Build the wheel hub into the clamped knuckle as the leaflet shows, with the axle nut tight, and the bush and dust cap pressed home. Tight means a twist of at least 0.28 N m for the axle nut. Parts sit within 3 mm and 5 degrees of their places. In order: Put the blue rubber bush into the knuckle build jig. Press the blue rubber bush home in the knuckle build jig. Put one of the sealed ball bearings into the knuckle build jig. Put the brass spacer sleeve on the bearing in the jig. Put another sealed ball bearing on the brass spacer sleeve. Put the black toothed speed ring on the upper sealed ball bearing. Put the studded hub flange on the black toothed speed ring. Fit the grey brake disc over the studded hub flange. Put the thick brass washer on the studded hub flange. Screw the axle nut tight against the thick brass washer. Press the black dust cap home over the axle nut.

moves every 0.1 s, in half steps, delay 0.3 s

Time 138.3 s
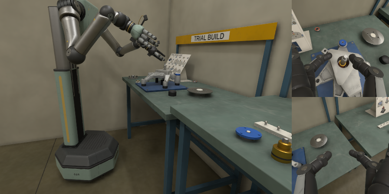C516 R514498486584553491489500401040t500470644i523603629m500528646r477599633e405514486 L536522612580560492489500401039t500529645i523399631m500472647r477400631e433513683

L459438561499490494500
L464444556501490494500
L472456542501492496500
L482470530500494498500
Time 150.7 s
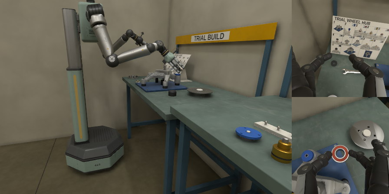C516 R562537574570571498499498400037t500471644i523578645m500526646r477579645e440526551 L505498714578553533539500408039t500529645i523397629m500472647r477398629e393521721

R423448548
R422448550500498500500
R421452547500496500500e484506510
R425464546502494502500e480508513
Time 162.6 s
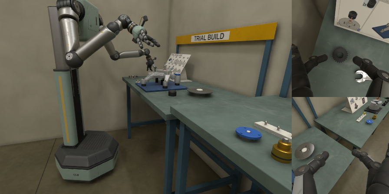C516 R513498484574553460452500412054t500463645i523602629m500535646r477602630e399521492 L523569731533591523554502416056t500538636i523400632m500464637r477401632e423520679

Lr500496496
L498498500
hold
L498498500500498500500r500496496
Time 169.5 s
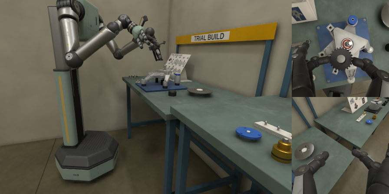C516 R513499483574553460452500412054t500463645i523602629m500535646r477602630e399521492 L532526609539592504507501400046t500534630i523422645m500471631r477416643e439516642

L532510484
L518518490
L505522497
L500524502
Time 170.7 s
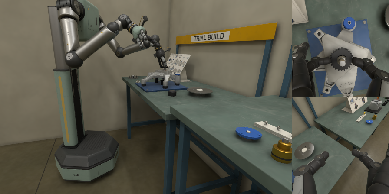C516 R513499484574553460452500412054t500463645i523602629m500535646r477602630e399521492 L542543605539592504507501400045t500535631i523422645m500472628r477416643e442514642

hold
Lt500490496m500514494r500496498
L498498500t500496499m500505499r500499499
L498498500500498500500t500500501m500500501r500499500
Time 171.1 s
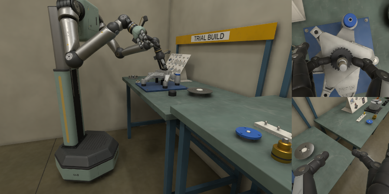C516 R513499483574553460452500412054t500463645i523602629m500535646r477602630e399521492 L542545605539592503506501400045t500534631i523422645m500472629r477416643e441514643

Lt500501502m500499500r500501501
Lt500502502r500503502
Li500497499m500498499r500499500
Lt500500499i500487493m500497502r500492495
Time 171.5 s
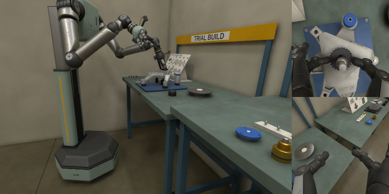C516 R513499483574553460452500412054t500463645i523602629m500535646r477602630e399521492 L542546604539592504507501400045t500534632i523422645m500471630r477415642e441514642

Li500486492m500496503r500490493
L497494504500502500500t500503503i500487492m500494507r500487490
L497490504i500489492m500494507r500489491
L498490502i500490492m500496506r500491493
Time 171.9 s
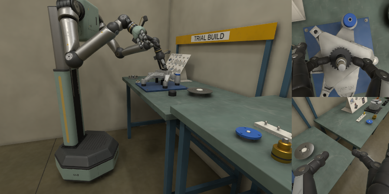C516 R513499483574553460452500412054t500463645i523602629m500535646r477602630e399521492 L542545604539592504507501400049t500535632i523412640m500468631r477410639e442514642

L498488502t500501502m500498503
L498484502i500495496r500497498
L498478502
L498478502t500500499
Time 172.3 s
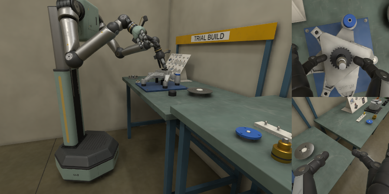C516 R513499483574553460452500412054t500463645i523602629m500535646r477602630e399521492 L542544604538592504506501400059t500539636i523400631m500462638r477398630e442514642

L498480502t500501500r500499499
L498488502r500498498
L500494502
hold
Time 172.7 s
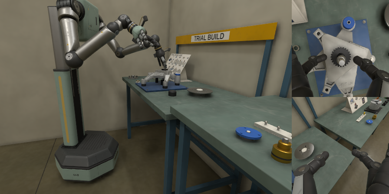C516 R513499483574553460452500412054t500463645i523602629m500535646r477602630e399521492 L541540604539592504506501400059t500539637i523397629m500462639r477399631e442513641

hold
hold
Lt500505503m500495503
Lt500517508m500484508
Lt500526509m500473508
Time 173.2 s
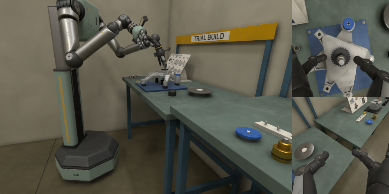C516 R513499483574553460452500412054t500463645i523602629m500535646r477602630e399521492 L542539604539592504506501400060t500540637i523397629m500462639r477399631e443513641

Lt500528505m500476505
Lt500518502m500480501
Lt500509500
Lt500506499m500495499
hold
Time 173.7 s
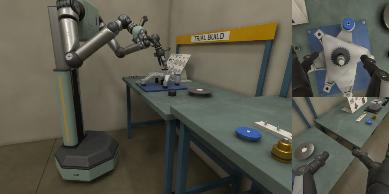C516 R513499483574553460452500412054t500463645i523602629m500535646r477602630e399521492 L542539604538592504506501400116t500567646i523397629m500434647r477399631e443513641

hold
L486498514500498498500t500499500m500502500r500498498
L473496531501496496500t500495500m500505500
L459494551501492494500t500491500m500508500
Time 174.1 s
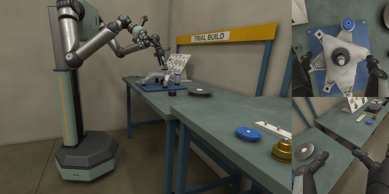C516 R513499483574553460452500412054t500463645i523602629m500535646r477602630e399521492 L542539604538592504506501400126t500574645i523397629m500426647r477399631e443513641

L446494567503490494500t500490500m500510500r500498498
L439494576503488494500t500490500m500510500e449532547
L436492582503488492500t500492500m500510500e443532548
L436492580503488492500t500494500m500511500
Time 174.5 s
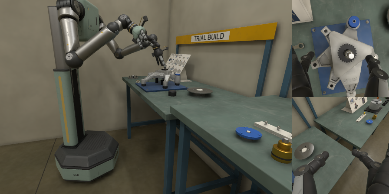C516 R513499483575553460452500412054t500463645i523602629m500535646r477602630e399521492 L535538612541591506510502401117t500568646i523397629m500433647r477399631e435519649

L434494580503488494500t500494499m500511500
L436494580503488494500t500494499m500511500
L434494582505488493500t500493499m500511500
L434492582505486493500t500492500m500511500
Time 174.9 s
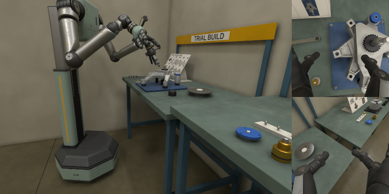C516 R513498484575553460452500412054t500463645i523602629m500535646r477602630e399521492 L522537629546588511519503402095t500559646i523397629m500446647r477400631e422525660

L434494580503486492500t500492500m500505500
L434494580503488492500t500491500m500504500
L434494580503488492500t500491500
L436492580503488494500t500496500m500501500e422496536
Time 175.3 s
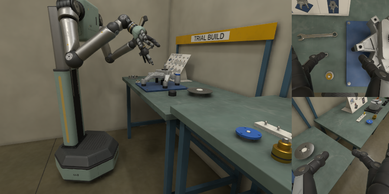C516 R513498484575553460452500412054t500463645i523602629m500535646r477602630e399521492 L509535647549585518528504404075t500552645i523397629m500459647r477400631e406528673

L434492580505488495500i500501501m500509499r500498498e419492531
L434494580505488493500i500500499m500501500e414490526
L434496580503488492500t500496500e411488518
L434498580503488494500t500495499i500500499m500505499e409486503
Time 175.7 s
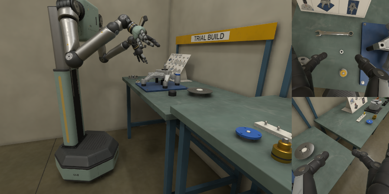C516 R513498484575553460452500412054t500463645i523602629m500535646r477602630e399521492 L495534664552582524536504407065t500544645i523398629m500461647r477400631e388527681

L432502579505488495500t500489499i500501501m500516497r500501500e406482491
L435510578505488493500t500499500i500496497m500498500r500497497e405478487
L437516574505486493500t500500501i500497497r500497498e409472489
L451518560503488492500t500502500i500496496r500494495e424460522
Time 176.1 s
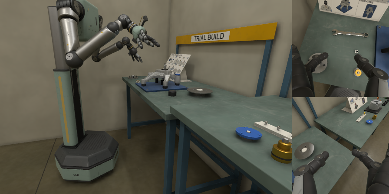C516 R513498484575553460452500412054t500463645i523602629m500535646r477602630e399521492 L481533681554579530544504410057t500541645i523401633m500466646r477401632e367525680

L468522542503490492500t500501500i500496496r500496496e444436585
L475526535503490494500i500496496r500497497e463402646
L477524533503490494500e490372672
L485524520501494494500r500499499e532372660
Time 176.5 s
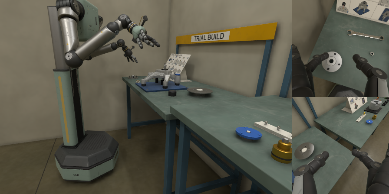C516 R513498483575553460452500412054t500463645i523602629m500535646r477602630e399521492 L470537695555575536552503415058t500539645i523401633m500463647r477399631e351517684

L491526507501494496500e573384640
L496526499503494496500e598406609
L495528503503494496500i500496496e595438570
L495526505503494496500e576472537
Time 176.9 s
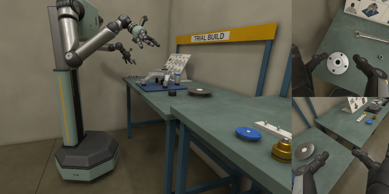C516 R513498484575553460452500412054t500463645i523602629m500535646r477602630e399521492 L466543700556572540557502418059t500539645i523401633m500462647r477397629e356490718

L493524507503494496500e553500513
L493526507502494498500
L495544503503492496500i500496496e499562467
L498568498503490494500
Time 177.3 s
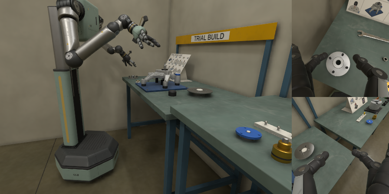C516 R514498484574553460452500412054t500463645i523602629m500535646r477602630e399520492 L466549701556571544561501421059t500539645i523402633m500462647r477398629e373482728

L499568496503492494500
L498552498503494496500
L498528500i500494494
L498508500
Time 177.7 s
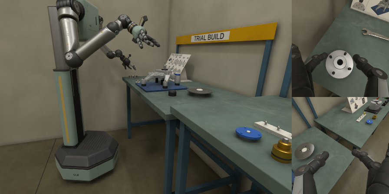C516 R513498484574553460452500412054t500463645i523602629m500535646r477602630e399521492 L465561702555568548565500424059t500539645i523402633m500462647r477398629e372496719

Li500496496
Li500496496
L498500500
L496510499i500496496
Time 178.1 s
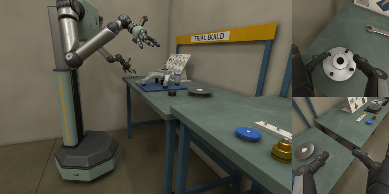C516 R513498484574553460452500412054t500463645i523602629m500535646r477602630e399520492 L465566702555567550567500426059t500539645i523401633m500462647r477398629e371499717

L494526497500498500500
L494536497
L496534497
L498528498i500496496
L498522498t500499500m500501500e503506496
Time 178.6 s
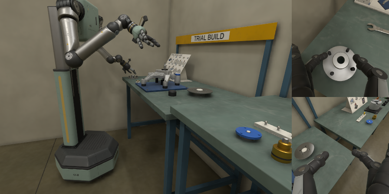C516 R513498484574553460452500412054t500463645i523602629m500535646r477602630e399520492 L465570702555567550567500426059t500539645i523402633m500462647r477398629e370502714

L498514500t500496500m500504500
Lt500492500m500508500
L498502500t500489500m500510500
L498502502500500500500t500488500m500511500
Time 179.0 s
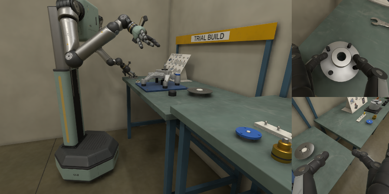C516 R513498484574553460452500412054t500463645i523602629m500535646r477602630e399521492 L464576702555567550567500426059t500539645i523402633m500463647r477398629e370503713

L496502501t500488500m500505500
Lt500498499m500504499
Lt500487496i500498498m500522493r500504503
Lt500476491i500501500m500538484r500506505
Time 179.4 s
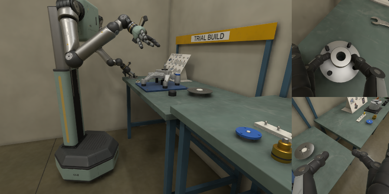C516 R513498484574553460452500412054t500463645i523602629m500535646r477602630e399521492 L465576701555567550568499426043t500532645i523402633m500471647r477398629e370503713

Lt500469488i500503503m500543478r500506505
Li500504503r500506505
Lt500468487i500504502m500544477r500506505
L494494499i500504502r500507505
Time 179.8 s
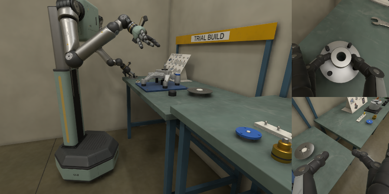C516 R513498484574553460452500412054t500463645i523602629m500535646r477602630e399521492 L465576702555567550568499426040t500531645i523406636m500474646r477402633e370503713

L494486499t500469488i500506504r500507504
L498476500i500507504r500507504
L502462500500502498500i500507504r500507504
L502450498500508498500r500507504
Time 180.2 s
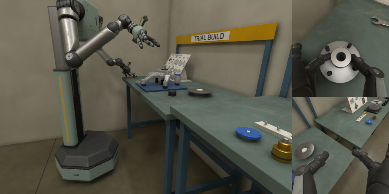C516 R513498484574553460452500412054t500463645i523602629m500535646r477602630e399521492 L464576702554568550568500426039t500530645i523411639m500473646r477410639e370503713

L505436493500514498500i500504502r500507504e509454538
L527434480500518498500e522462533
L556442463500520500500i500503501r500504501e532488515
L575450452500518500500e541516496
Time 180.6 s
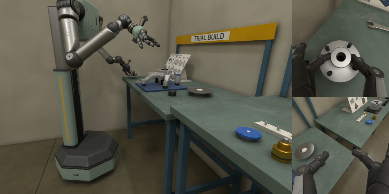C516 R513498484575553460452500412054t500463645i523602629m500535646r477602630e399521492 L465567701557567547563500423039t500530645i523418643m500473646r477418643e370497719

L580454449500514498500i500503501r500501500e545532484
L580460447500512498500e550540475
L578462446500512500500e553544469
L581462445500512500500e556544463
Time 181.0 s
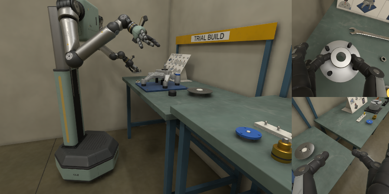C516 R514498484574553460452500412054t500463645i523602629m500535646r477602630e399521492 L480557692563567539553500415039t500530645i523421644m500473646r477422645e378499719

L581464445500512498500e555544457
L581464443498512498500e551544451
L579464442498514500500e550546446
L577462442500514500500e552542443
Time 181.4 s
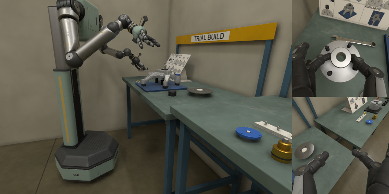C516 R513498484574553460452500412054t500463645i523602629m500535646r477602630e399520492 L498551681566567534546500411039t500530645i523422645m500473646r477422645e390508711

L573462440500514498500e557536437
L569460437498514498500e557530437
L568460431498516498500
L562456430500516498500
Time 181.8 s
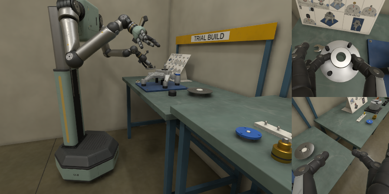C516 R514498484574553460452500412054t500463645i523602629m500535646r477602630e399521492 L516545668569567528537500407039t500530645i523422645m500473646r477422645e402516699

L557454425500516500500
L549452422500514500500
L542452417498512498500
L531450411498510498500
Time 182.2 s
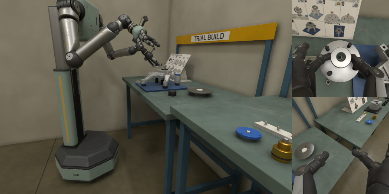C516 R514498484574553460452500412054t500463645i523602629m500535646r477602630e399521492 L531537653571567520526501403039t500530645i523422645m500473646r477422645e416520686

L519448408
L509446406500504500500
L501446405500506500500
L497450407
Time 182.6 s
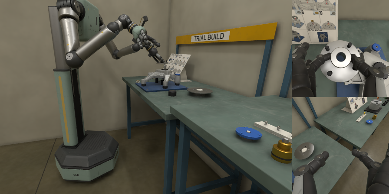C516 R514499484574553460452500412054t500463645i523602629m500535646r477602630e399521492 L539528634573567515520500402039t500530645i523422645m500473646r477422645e430516679

L495454406498504500500
L497472421500506500500
L496494439500506500500
L495510465500504500500
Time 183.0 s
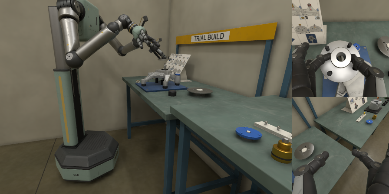C516 R513499484574553460452500412054t500463645i523602629m500535646r477602630e399521492 L539519614573567513517500401039t500530645i523422645m500473646r477422645e444509672

L495518489498504498500
L496514501
hold
hold
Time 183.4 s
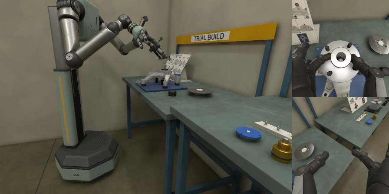C516 R514499483574553460452500412054t500463645i523602629m500535646r477602630e399521492 L539521604574567510513500401039t500530645i523422645m500473646r477422645e447508667

L494492499500500500500
hold
hold
L498494500
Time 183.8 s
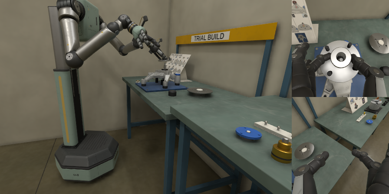C516 R513499484574553460452500412054t500463645i523602629m500535646r477602630e399521492 L539523605574567510513500401039t500530645i523422645m500473646r477422645e446509667

L502496498
L500500498
L498506500
L496512499
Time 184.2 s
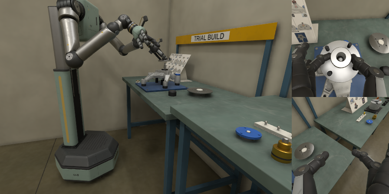C516 R513499484574553460452500412054t500463645i523602629m500535646r477602630e399521492 L540523604574567510513500401039t500530645i523422645m500473646r477422645e446509666

L494514501
L494520501
L496530501e490508501
L496536501e490508501
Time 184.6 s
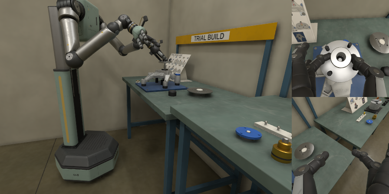C516 R514499483574553460452500412054t500463645i523602629m500535646r477602630e399521492 L540526604574567510513500401039t500530645i523422645m500473646r477422645e445510666

L496538501e490508499
L496530501
L496520501
L494508501
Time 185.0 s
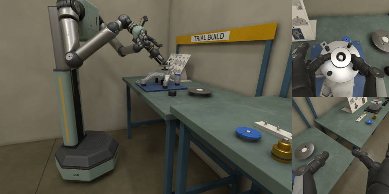C516 R513499483574553460452500412054t500463645i523602629m500535646r477602630e399521492 L540535604574567510513500401039t500530645i523422645m500473646r477422645e443511667

hold
hold
L496494501500498500500t500472490m500540481
L496498501t500487497m500520494
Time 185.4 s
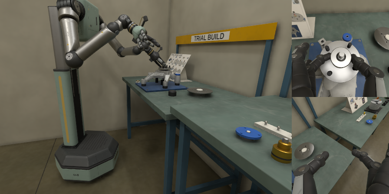C516 R514499483574553460452500412054t500463645i523602629m500535646r477602630e398521492 L540539604574567510513500401039t500530645i523422645m500473646r477422645e442512667

Lt500501500m500501500
Lm500499500
Lt500501500
hold
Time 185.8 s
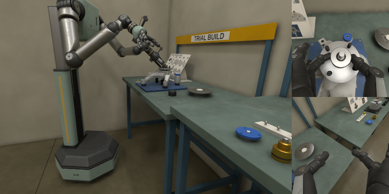C516 R513499483574553460452500412054t500463645i523602629m500535646r477602630e398521492 L540539604574567510514500401041t500531645i523422645m500472647r477422645e442512666

Lt500501500m500499500
L498496502t500505500i500495498m500494500r500496498
L498480502t500509500i500487493m500491500r500486492
L498460502t500499500i500476484m500502500r500476485
L497438504t500492500i500480486m500509500
L498424502t500488500m500512500
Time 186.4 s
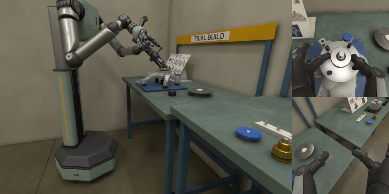C516 R513499483574553460452500412054t500463645i523602629m500535646r477602630e399521492 L540538604573567510514500401049t500535645i523420644m500468647r477420644e443512666

L498432502t500488500m500506500
L498454502t500495500m500505500
L498474502t500495500m500504500
Lt500490497i500502502m500517495r500501501
